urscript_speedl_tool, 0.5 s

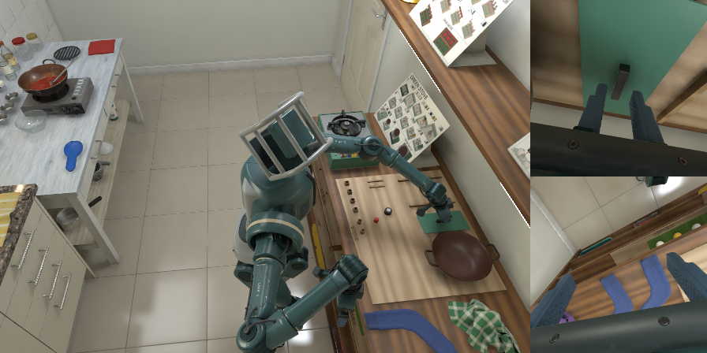R 209 1093 459, 0 100 0, 16 0 99, 110. L 738 1338 933, 47 88 5, -10 0 99, 29. Base. Camera 1390, -1 75 66, 100 1 0

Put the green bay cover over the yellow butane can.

speedl(in_tool([0.000, 0.000, 0.000, 0.00, 0.00, 0.00]), a=5) # right
rq_move(0) # right
speedl(in_tool([0.015, -0.002, 0.022, 0.00, 0.00, 0.00]), a=5) # left
rq_move(206) # left
set_base([0.000, 0.000, 0.000])
